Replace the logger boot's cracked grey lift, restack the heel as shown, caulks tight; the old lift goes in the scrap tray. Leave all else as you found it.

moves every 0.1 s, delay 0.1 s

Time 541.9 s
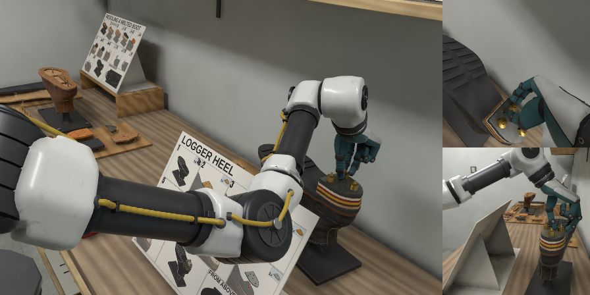C526 R575606436501600499560500580019t514529624i524563625m506564625r490541559l478541552e514586357

R499497499501457501500r500499505l500499503
R500497499501461500500r500500504l500500502
R499498499500466500500
R498498499500479500500r500500502l501500502
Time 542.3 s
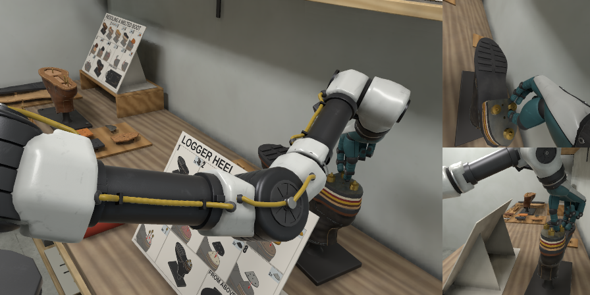C526 R575606436500600500506500600020t515529624i524564625m506564625r490540564l478539556e518577358

R497498499500491500500
Rl500500502
R498497497r500500501
Rl500500501
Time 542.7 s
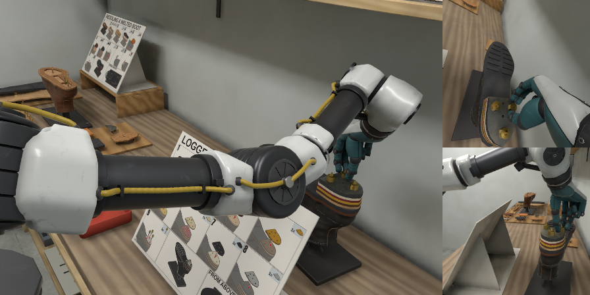C526 R575606436500600500493500600020t515529624i524564625m506565625r490540566l479539559e518571363

Rt500504500i500497500m500495500
R497498499500501500500
R497498499500502500500t500504500m500495500
R498498498501503500500t500499500i500497501m500496500
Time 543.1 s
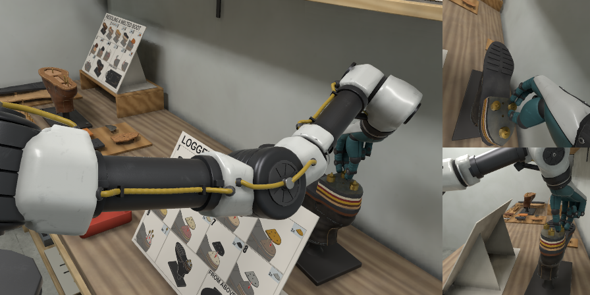C526 R575606436500600499494501600015t515531624i524562625m506560625r490540566l478539559e518571363

R498498498501504500500i500497501
R498498498500505500500i500496500
R499498498500512500500t501504499i500500499m500498499
R499498498500524500500t501507499i499500499m500497499r500500497l500500498
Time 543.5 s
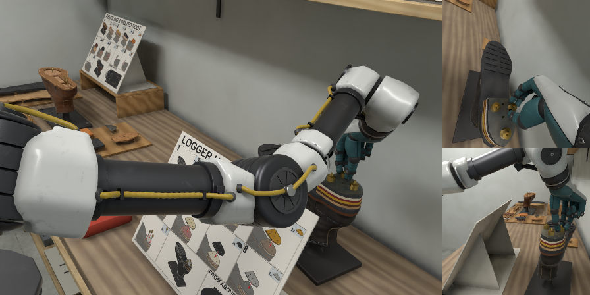C526 R575606436500600500500500600014t515530624i524559625m507558626r490540566l478539559e518573361

R498498498500535500500t501508498i499499499m500497498
R497498498500541500500i499497499r500500497l501500497
R497498499500545500500t501507498i499496499m499496498r500500497
R498498500500550500500t501508498i499495499m499494498r500500497l501501498
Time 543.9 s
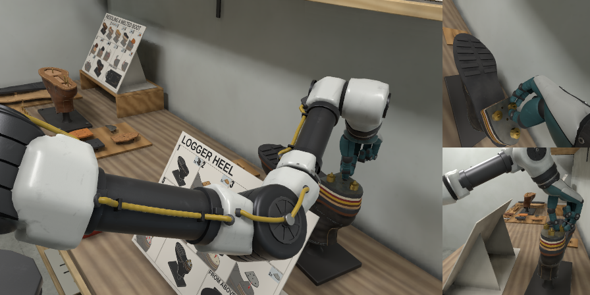C526 R575606435500600500548500588011t515533624i523560625m507559625r490540563l479539557e518582354

R498498500500555500500t501509497i499494498m499494497r500500497l500501498
R498497500500557500500t502511497r500500497l500500498
R498498500499557500500l500500498
R497497500499551499500m500496498r500501497l500501498
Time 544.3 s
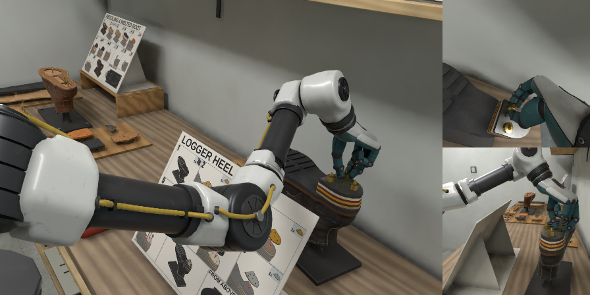C526 R575606436499600501596501530010t514533624i523559625m506557624r490540560l479540554e508587365

R497497499499541499500m500496499l500501498
R497497499499525500500
Rr499501499l500501499
R498498499500502500500
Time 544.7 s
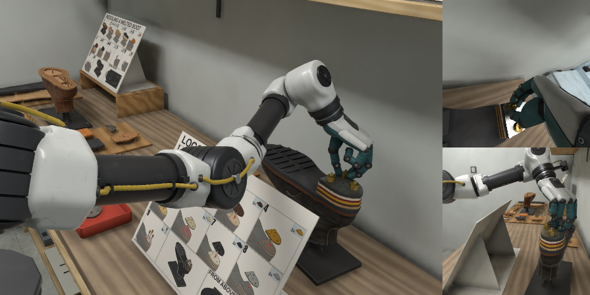C526 R575606436500600500598500481010t513533624i523559625m506557625r490541557l478541552e500579380

hold
Rr500502499
R498498500500494500500t502506499i500497499m500497499r500501500
R498498500500483500500t500501500i500499500m500499500r500499500
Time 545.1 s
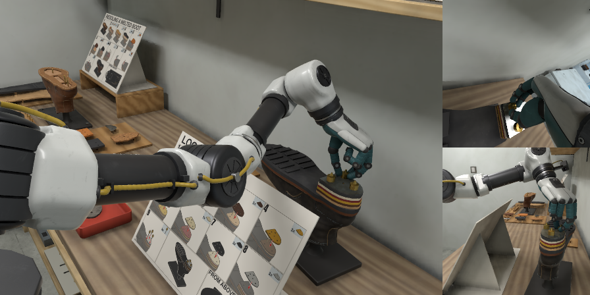C526 R575606436500600500598500481010t514533624i523559625m506557625r490542556l478542551e500579380

R499498499500470500500t500498500i500502500m500502500
R499498499500459500500t500496500i500503500m500504500r500499500
R498498499500453500500
R498498499500451500500i500501500
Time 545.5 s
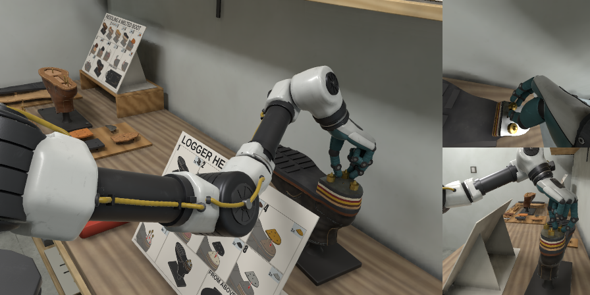C526 R575606436500600500596500526016t514530624i524562625m506560625r490541557l478542551e504586371

R498497499500451501500t500501500
R499497499501450501500t500501500
R499497498501451501500
R499498498501454500500
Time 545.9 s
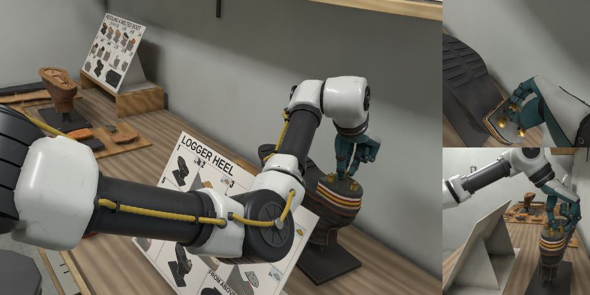C526 R575606436500600499558501582017t514530624i524563625m506562625r490541557l478542551e514585357

R499498498501456500500m500503500r500500502l500499501
R500498499501462500500
R499497499501470500500t501499500i500501500r500498503l500498503
R497497499500483500500i500502500r500498503l500499503
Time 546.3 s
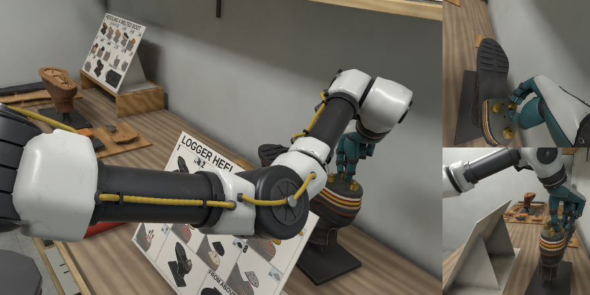C526 R575606436500600500503500600018t514530624i524562625m506564625r490541558l478541552e518576358

R497498498500494500500r500500505l500500503
R498498497500499500500m501500500l501500503
Rr500501503
Rt500502500i500499500m500498500r500500503l501499504
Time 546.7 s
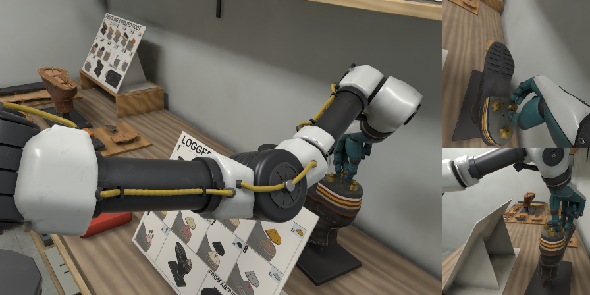C526 R575606436500600500493500600020t515529624i524564625m506564625r490540563l478540556e518572362

R499498499500501500500t500504500i500497500m500495500
R499498499500502500500m500495500
R498498499500503500500t500504500i500497500m500495500
Rt500499500i500497500
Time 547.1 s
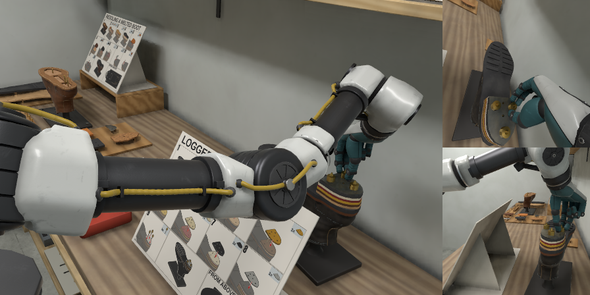C526 R575606436500600500495500600014t515531624i524562625m506560625r490540566l479539560e518572363

R498497498500504500500i500497501
R498497498500506500500i500496501m500499500
R499498498500516500500t501506499i500500499m500497499l500500499
R498498498500527500500t501509498i499499498m500496498r500500497l500500497
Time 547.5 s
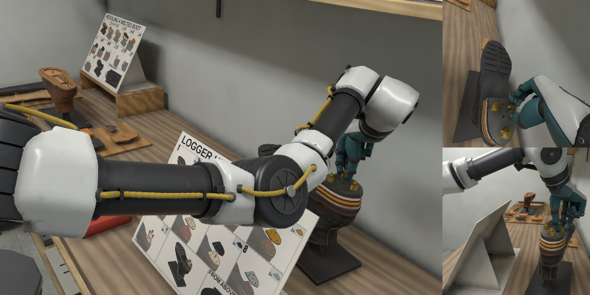C526 R575606436500600500502500600014t514530624i524559626m506559626r490540566l479539560e518574361

R497498498500537499500t501508498
R497498499500542499500t501507498i499497499m500496498r500500497
R497498500500546500500t501507498i499496499m500495498r500500497l501501498
R498498500500551500500t501508498i499495499m499494498l501501498
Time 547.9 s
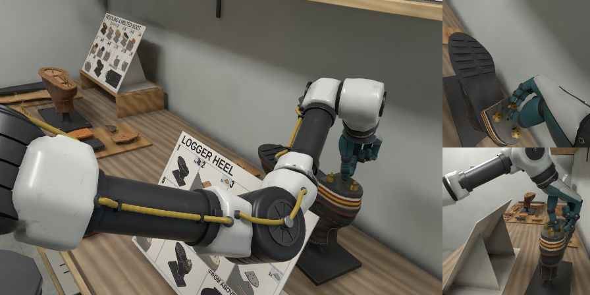C526 R575606435500600500553500585011t514533624i523560625m507558626r490540563l479539557e517583354

R498498500500556500500t502510497m499494497r500500497l501501498
R498498499500558500500t502511497i499495498m499494497r500500497l500500498
R498498499500556500500t502512496l500500498
R498497499499548500500r500501497l500500498
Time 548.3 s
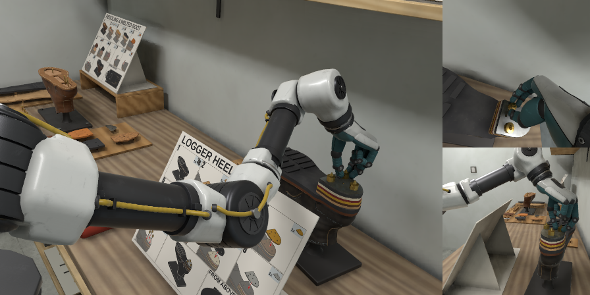C526 R575606435499600501597500524010t514533624i523560625m506557625r490540559l479540554e507587366

R498497500499537499500l500501498
R498497499499520499500t502512497
hold
R499497499t502511497i500496499r499501499l500501499
